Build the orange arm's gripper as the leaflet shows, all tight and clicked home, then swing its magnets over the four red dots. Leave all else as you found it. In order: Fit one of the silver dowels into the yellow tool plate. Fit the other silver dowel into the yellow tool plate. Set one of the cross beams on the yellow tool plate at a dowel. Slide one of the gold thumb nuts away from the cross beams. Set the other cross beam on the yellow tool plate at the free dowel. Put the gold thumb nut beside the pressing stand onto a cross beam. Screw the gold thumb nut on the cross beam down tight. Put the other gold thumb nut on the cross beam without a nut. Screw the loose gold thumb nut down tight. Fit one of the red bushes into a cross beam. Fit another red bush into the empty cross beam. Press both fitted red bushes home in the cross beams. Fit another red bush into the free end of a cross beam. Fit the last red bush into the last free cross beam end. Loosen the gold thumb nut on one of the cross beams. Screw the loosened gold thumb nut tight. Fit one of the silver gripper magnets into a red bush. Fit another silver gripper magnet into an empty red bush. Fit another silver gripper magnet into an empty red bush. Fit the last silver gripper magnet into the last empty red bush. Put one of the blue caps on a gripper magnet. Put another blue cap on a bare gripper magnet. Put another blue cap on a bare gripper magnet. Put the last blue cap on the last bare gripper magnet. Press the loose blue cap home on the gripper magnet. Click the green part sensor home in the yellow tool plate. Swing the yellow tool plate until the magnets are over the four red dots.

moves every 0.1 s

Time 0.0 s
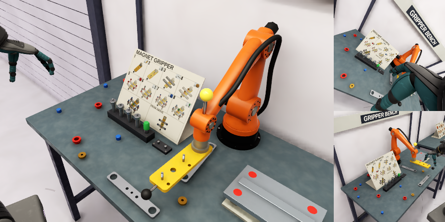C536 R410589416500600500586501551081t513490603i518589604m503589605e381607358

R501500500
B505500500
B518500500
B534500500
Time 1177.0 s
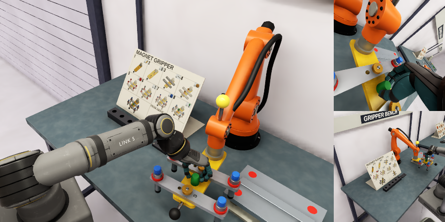C536 R526652381500600500599500487025t513520605i518557605m504557606e439596332

Rt500490500i500512500m500512500
hold
hold
hold
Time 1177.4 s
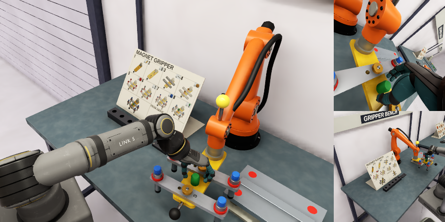C536 R526652381500600500599500487047t513510605i518569605m503569606e439596332

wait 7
R500496501
R500491501
R500484501e499499499
R500480499
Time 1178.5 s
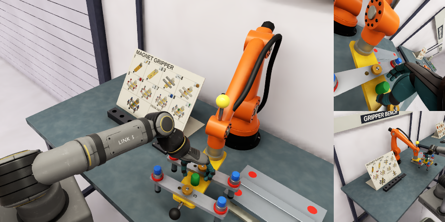C536 R526649381500600500599500487047t513510605i518569605m503570606e439596332

R498478495500502500500
R495480490500504500500
R491485484499507499500
R487491480499510498500
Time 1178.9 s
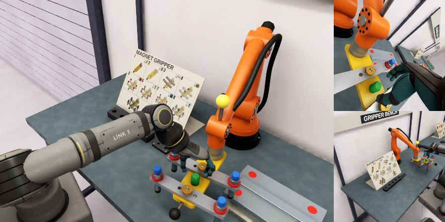C536 R525643378500600500599500484047t513510605i518569605m503570606e436595331

R485494477499512498500e478495495
R484496475499512498500
R484498474499513498500
R483499473500513498500
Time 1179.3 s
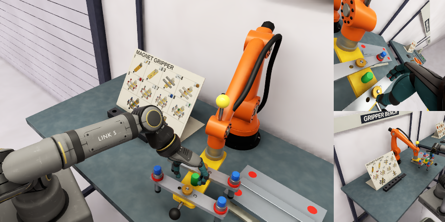C536 R520641370503600499596497471047t513510605i518569605m503570606e428593330

R484501474501513498500
R484504474503512499500
R485509474506512499500e479507487
R486513473509511499500
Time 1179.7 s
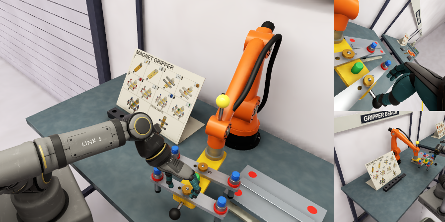C536 R515642361505600502590496457047t513510605i518569605m503570606e420593327

R488517475511510498500
R490518478511509498500
R494518487
R498517494504504500500
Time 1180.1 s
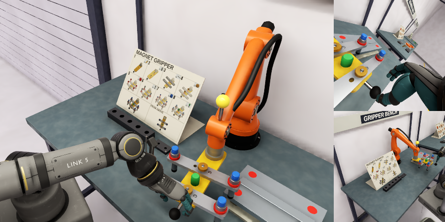C536 R511648354508599513585500447047t513510605i518569605m503570606e414597322

R500514501
R501510503
R501506503
hold
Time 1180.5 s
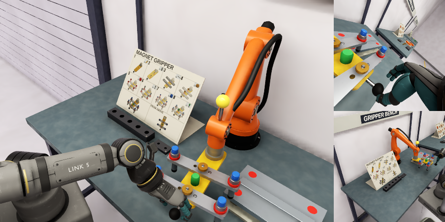C536 R511652354508599514584501446047t513510605i518569605m503570606e414597323

R501501501
hold
hold
R500502501
R501504501e501503498
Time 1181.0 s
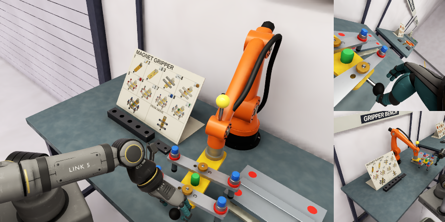C536 R511652354508599514584501446047t513510605i518569605m503570606e415597323

R501508502
R502511502
R502513502
R502513502
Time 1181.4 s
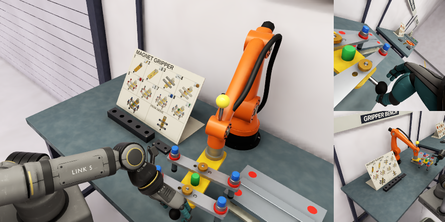C536 R511656355508599514584501446047t513510605i518569605m503570606e416597322

R501512503
R501511503
R501508502
R500506501
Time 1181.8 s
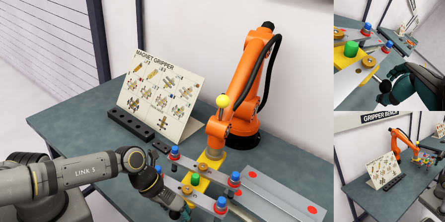C536 R511659356508599514584501446047t513510605i518569605m503570606e417597323

R500503500
hold
hold
Rt500504500i500497500m500497500
Rt500507500i500495500m500494500
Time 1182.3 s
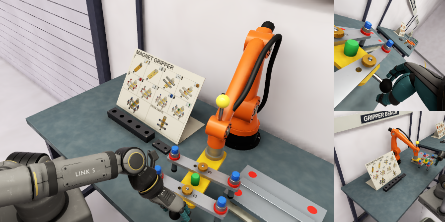C536 R511660356508599514584501446045t513511605i518568605m503568606e417597323

hold
Ri500495500m500494500
Rt499504500i500495500m500494500
Rt499504500i500495500m500494500
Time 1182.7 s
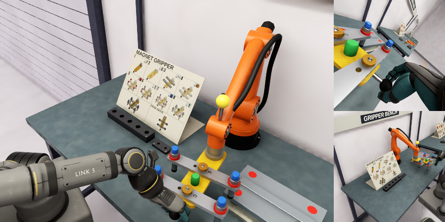C536 R511660356508599514584501446032t513517605i518562605m504561606e417597323

Rt500504500i500495500m500494500
Rt500505500i500495500m500494500
Rt500505500i500495500m500494500
Rt500506500i499495500m500494500
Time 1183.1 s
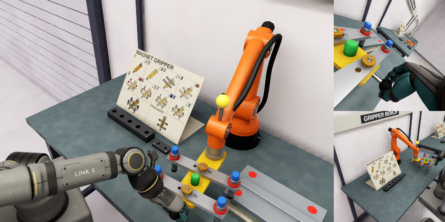C536 R511660355508599514584501446025t513519605i519558606m503555606e417597323

Rt500507499i499494499m500493499
Rt500507499i499493499m500493499
Rt500503499m501492499
Ri500498499m501493499
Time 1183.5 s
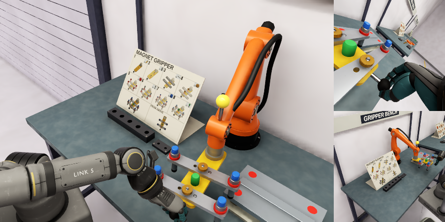C536 R511659355508599514584501446021t512520605i518556606m502551606e417597323

Rm501493499
R502503505500499500500t501503500i500499500m501493500
Rt501509498i499495499m501497498
Rt503524493i499485496m501493496
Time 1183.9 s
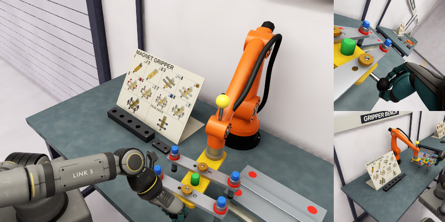C536 R511660354508599513584501446018t512520605i518556606m503545606e416597323

Rt504536485i499476491m501489493
Rt506537483i499475489m501488493
Rt507531485i498476490
R504502504500500500500t507518491i496480491m501492496
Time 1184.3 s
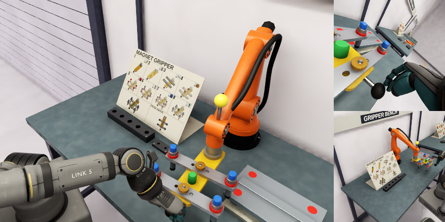C536 R511659354508599513584501446000t513553592i517537598m504535599e416597323

Rt503504498i499490496
Rt503503500i500494498m500496500
Rt502504499
Ri500495498
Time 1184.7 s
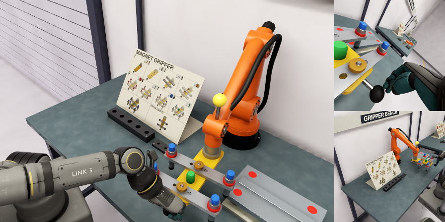C536 R511658354508599513584500445000t513554593i517533598m504532599e415597323

Rt503505498i500494498
R501496500i500494497
R501492500t503506497i500493497
R501485499t503503499i500495498m500498500
R501480499t503503498i500495497m500499499
